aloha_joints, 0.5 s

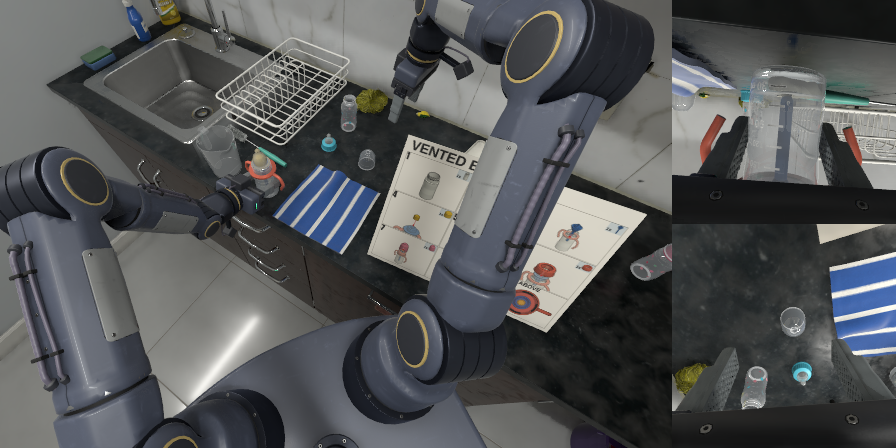R joints 14 28 -4 72 -13 70 -46, 531 -403 231, 10 6 -99, -50 87 0, 77. L joints -10 67 -5 92 -54 -42 10, 604 -65 51, 55 -75 -37, 80 60 0, 56. Torso joints 578. Base. Head -23 59. Camera 36 -28 716, 47 -20 -86, -39 -92 0
[-0.183, 1.172, -0.096, 1.612, -0.939, -0.730, 0.173, 0.51, 0.252, 0.486, -0.072, 1.253, -0.226, 1.217, -0.796, 0.70, 0.578, 0.000, 0.000, 0.000, -0.398, 1.029]

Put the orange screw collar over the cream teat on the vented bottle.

[-0.184, 1.175, -0.096, 1.610, -0.940, -0.725, 0.174, 0.42, 0.507, 0.356, -0.131, 1.342, -0.192, 1.214, -1.097, 0.70, 0.578, 0.000, 0.000, 0.000, -0.396, 1.028]
